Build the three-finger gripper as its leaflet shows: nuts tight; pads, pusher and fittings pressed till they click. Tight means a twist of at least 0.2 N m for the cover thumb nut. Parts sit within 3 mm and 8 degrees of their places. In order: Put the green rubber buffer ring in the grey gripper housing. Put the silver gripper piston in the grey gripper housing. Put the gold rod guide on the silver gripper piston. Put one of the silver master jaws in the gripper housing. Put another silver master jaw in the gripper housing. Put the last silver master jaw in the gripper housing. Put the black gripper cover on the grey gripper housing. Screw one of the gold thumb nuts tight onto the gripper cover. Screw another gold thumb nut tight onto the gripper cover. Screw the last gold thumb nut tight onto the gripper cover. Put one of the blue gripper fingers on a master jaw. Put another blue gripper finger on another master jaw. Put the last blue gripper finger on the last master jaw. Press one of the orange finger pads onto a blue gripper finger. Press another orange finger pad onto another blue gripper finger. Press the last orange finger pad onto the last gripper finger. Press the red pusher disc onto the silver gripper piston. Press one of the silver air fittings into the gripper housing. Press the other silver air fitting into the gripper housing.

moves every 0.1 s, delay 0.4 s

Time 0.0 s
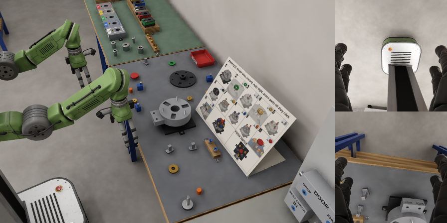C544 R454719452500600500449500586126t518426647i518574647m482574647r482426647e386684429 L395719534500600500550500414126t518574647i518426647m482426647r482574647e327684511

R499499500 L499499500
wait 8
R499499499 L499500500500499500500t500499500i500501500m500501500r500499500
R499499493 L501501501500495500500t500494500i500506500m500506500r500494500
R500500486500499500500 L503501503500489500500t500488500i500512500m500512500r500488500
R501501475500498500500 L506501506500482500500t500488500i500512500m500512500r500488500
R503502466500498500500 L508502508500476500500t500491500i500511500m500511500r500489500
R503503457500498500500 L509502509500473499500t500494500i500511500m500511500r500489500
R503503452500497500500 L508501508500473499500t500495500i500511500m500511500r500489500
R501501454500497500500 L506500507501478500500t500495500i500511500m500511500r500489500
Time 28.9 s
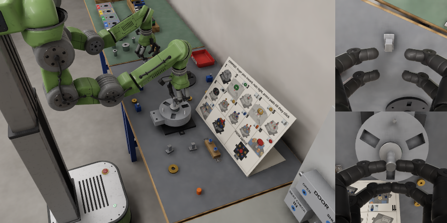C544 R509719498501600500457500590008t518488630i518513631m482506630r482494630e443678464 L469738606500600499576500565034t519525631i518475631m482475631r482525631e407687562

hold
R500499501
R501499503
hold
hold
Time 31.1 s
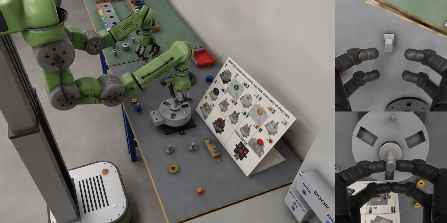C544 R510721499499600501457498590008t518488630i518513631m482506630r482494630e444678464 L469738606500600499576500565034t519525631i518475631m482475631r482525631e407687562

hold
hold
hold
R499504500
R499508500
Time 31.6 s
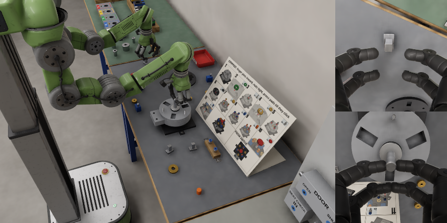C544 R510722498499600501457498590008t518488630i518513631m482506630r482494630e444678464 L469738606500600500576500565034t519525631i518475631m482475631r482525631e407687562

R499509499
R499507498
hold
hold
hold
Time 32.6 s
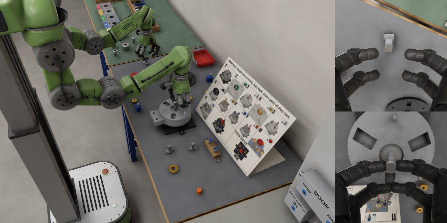C544 R510726498499600501457498590008t518488630i518513631m482506630r482494630e443681464 L469738606500600500576500565034t519525631i518475631m482475631r482525631e407687562

Rt500497500i500503500m500503500r500497500
Rt500492500i500508499m500512500r500489500
Rt500494500i500508499m500512500r500488500
Ri500505500
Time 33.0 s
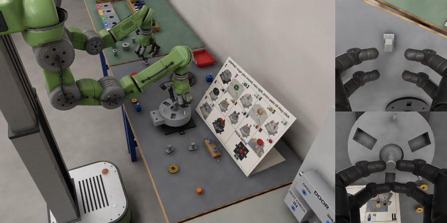C544 R510726498499600501457498590011t518486631i518514631m482507630r482493630e443681464 L469738606500600500576500565034t519525631i518475631m482475631r482525631e407687562

Ri500501500
Ri500499500r500498501
hold
R499496499
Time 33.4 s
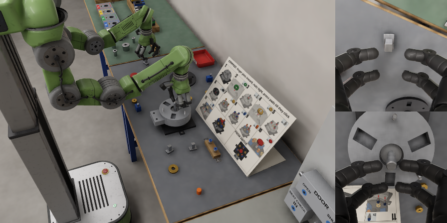C544 R510726498499600501457498590021t518481631i518519631m482513630r482487630e444681464 L469738606500600500576500565034t519525631i518475631m482475631r482525631e407687562

R498489499500500499500
R500483492499499498500
R503482479499497499500
R505485464500496500500
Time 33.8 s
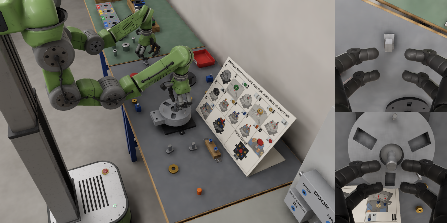C544 R510726498499600501457498590027t518479631i518521631m482520630r482479631e444681464 L469738606500600500576500565034t519525631i518475631m482475631r482525631e407687562

R505492452500496500500
R504498446500495500500
R502504444499495500500
R499510445499495500500
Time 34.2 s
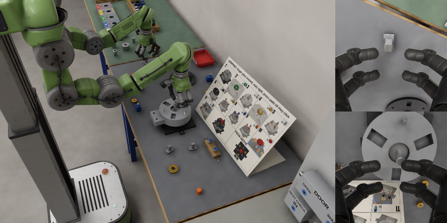C544 R511720493500600501454500589026t518479631i518521631m482520630r482479631e443678463 L469738606500600499576500565034t519525631i518475631m482475631r482525631e407687562

R495516447499495500500
R493520448499495500500
R491523450499495500500
R489526452500495500500
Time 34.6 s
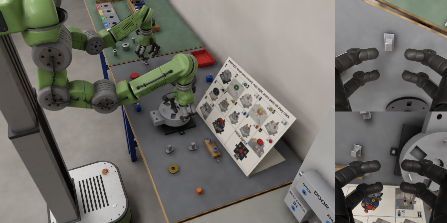C544 R513719474501600501449499586026t518479631i518521631m482520630r482479631e441677455 L469738606500600499576500565034t519525631i518475631m482475631r482525631e407687562

R486530453500495500500
R485529456499495500500e486509492
R485525462499496500500e488506494
R488519470499497499500e491505496
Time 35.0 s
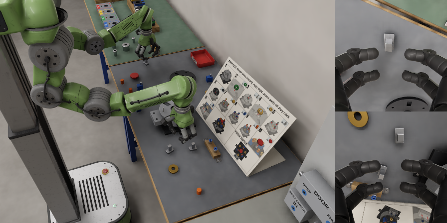C544 R511728450500600501442499582026t518479631i518521631m482520630r482479631e436681449 L469738606500600499576500565034t519525631i518475631m482475631r482525631e407687562

R491514479499498500500
R495507488
R498502495
hold
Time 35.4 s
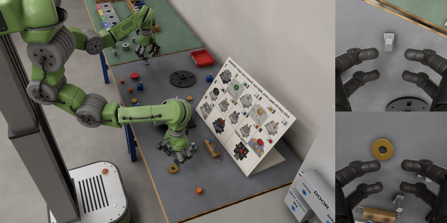C544 R505740432500600501437499578026t518479631i518521631m482520630r482479631e430685445 L469738606500600500576500565034t519525631i518475631m482475631r482525631e407686562

hold
hold
hold
hold
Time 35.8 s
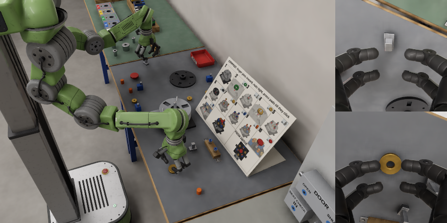C544 R504743428500600501436499577026t518479631i518521631m482520630r482479631e429686444 L469738606500600500576500565034t519525631i518475631m482475631r482525631e407687562

R498499501
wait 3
R500504499t500495500i500505500m500506501r500494500
R501509498t500492501i500508500m500509501r500492500
R501514498t500493500
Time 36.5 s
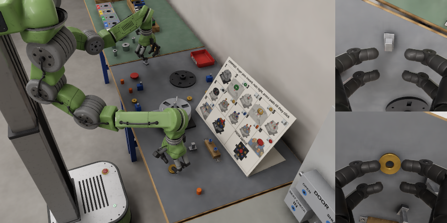C544 R504743428500600500436500577026t518479631i518521631m482520630r482479631e428686444 L469738606500600500576500565034t519525631i518475631m482475631r482525631e407687562

R500516499m500505500
R500513499
R500509499500500499500
hold
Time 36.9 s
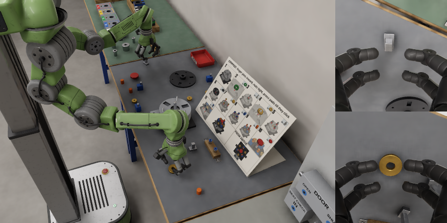C544 R504745428500600500436499577037t518473631i518526631m482526631r482474631e429687444 L469738606500600500576500565034t519525631i518475631m482475631r482525631e407687562

R499501500
hold
hold
Rt500506500i500495500m500495500r500505500
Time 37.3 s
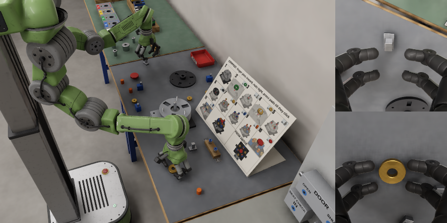C544 R504750428500600501436499577042t518471631i518529631m482529631r482472631e429688444 L469738606500600500576500565034t519525631i518475631m482475631r482525631e407687562

hold
Ri500495500m500495500r500505500
Rt500502500i500495500m500495500r500505500
Rt500501500i500495500m500495500r500505500
Rt500501500i500495500m500495500r500505500
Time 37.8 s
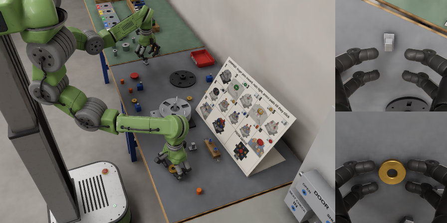C544 R504751428500600500436500577038t518474631i518527631m482527631r482473631e429689444 L469738606500600500576500565034t519525631i518475631m482475631r482525631e407687562

Rt500503500i500495500m500495500r500505500
Rt500499500i500500499m500495500r500505500
Ri500501500m500495500r500505500
Rm500495500r500500499
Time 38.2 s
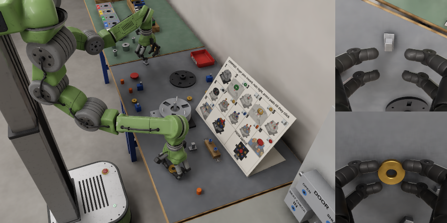C544 R504751428500600500436500577028t518477631i518522631m482521631r482479631e429689444 L469738606500600500576500565034t519525631i518475631m482475631r482525631e407687562

Rt500501500i500499500m500499500r500502499
Rt500504498i500495498m500497497r500504497
Ri500494498m500497498r500505498
R499497500t500503499i500496499m500499499r500503499
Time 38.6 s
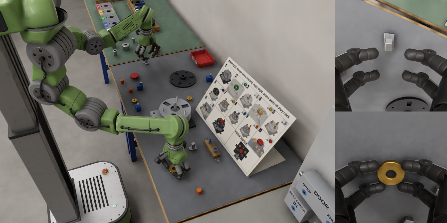C544 R504750428500600500436500577028t518477631i518521631m482516631r482484631e429689444 L469738606500600500576500565034t519525631i518475631m482475631r482525631e407687562

R499493500i500495498m500498499r500503499
R500486500t500503499
R499478500
R498468502500499500500
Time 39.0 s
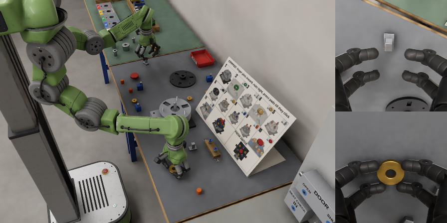C544 R504751428500600500436500577027t518478631i518521631m482515630r482484630e429689444 L469738606500600500576500565034t519525631i518475631m482475631r482525631e407687562

R498459505i500494497r500503498
R501452510500498500500t500504498m500497498r500504498
R505450515i500493497
R509454523500498501500
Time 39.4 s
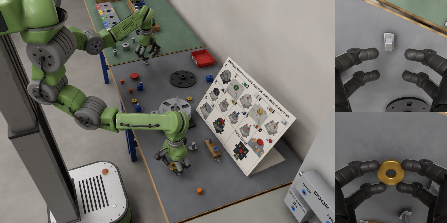C544 R504745428500600500436500577027t518478631i518521631m482515630r482484630e429687444 L469738606500600500576500565034t519525631i518475631m482475631r482525631e407687562

R512462531500497501500m500497499
R513474540500496501500
R513487547501496500500
R510497552501496500500
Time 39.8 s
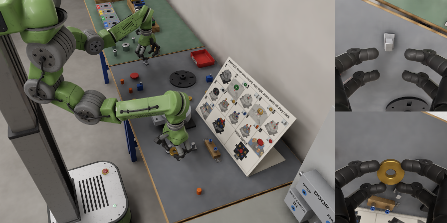C544 R506725433501600500434501575027t519478631i518521631m482515630r482485630e430681444 L469738606500600500576500565034t519525631i518475631m482475631r482525631e407687562

R505500554501496500500
R500500555501497500500
R496500555501497500500
R493500555501496500500
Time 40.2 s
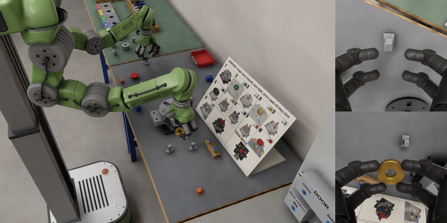C544 R510716447500600500431500572027t519478631i518521631m482515630r482485630e436675447 L469738606500600500576500565034t519525631i518475631m482475631r482525631e407687562

R490501553501496500500e502501516
R489502548501496499500e500500515
R490503540501497499500
R492504531501498500500 L499499499
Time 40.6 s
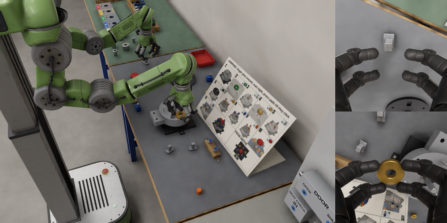C544 R511716473500600500427500568027t519478631i518521631m482515630r482485630e439675454 L469738606500600500576500565034t519525631i518475631m482475631r482525631e407687562

R495505521
R497504512501499500500
R498501505
hold
